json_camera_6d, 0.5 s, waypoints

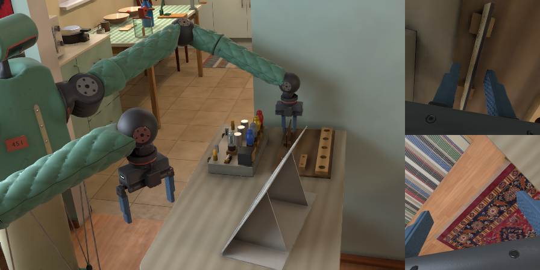R -125 170 1136, 7 89 44, 78 -32 53, 110. L 372 -26 2058, 7 89 44, 96 6 -28, 32. Base. Camera 972, -8 -89 -44
{"right": {"position": [-0.125, 0.170, 1.136], "rotation": [-0.617, -0.307, 0.725, 0.784, -0.325, 0.529], "gripper": 0.110}, "left": {"position": [0.372, -0.026, 2.058], "rotation": [0.276, -0.442, 0.853, 0.958, 0.059, -0.280], "gripper": 0.032}, "base": [0.000, 0.000, 0.000]}

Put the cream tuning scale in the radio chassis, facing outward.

{"right": {"position": [-0.126, 0.170, 1.136], "rotation": [-0.617, -0.306, 0.726, 0.784, -0.324, 0.530], "gripper": 0.110}, "left": {"position": [0.372, -0.023, 2.060], "rotation": [0.276, -0.445, 0.852, 0.958, 0.054, -0.282], "gripper": 0.000}, "base": [0.000, 0.000, 0.000]}
